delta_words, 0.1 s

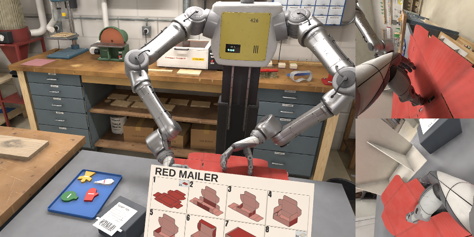R 53 663 825, 90 21 -39, -44 54 -72, 75, tips 11 5 134, 24 96 135, 7 97 135, -12 97 132. L 239 711 991, -18 73 -66, 98 10 -16, 85, tips 10 0 134, 24 -102 136, 7 -101 135, -12 -102 131. Base. Camera 1568, 0 43 90, 100 1 0

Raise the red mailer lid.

R near 1 tipaway 0 open 1t500500500i500500500m500500500r500500500 L right 2 down 9 tipaway 1 close 16t500491501i500505501m500503500r500500500
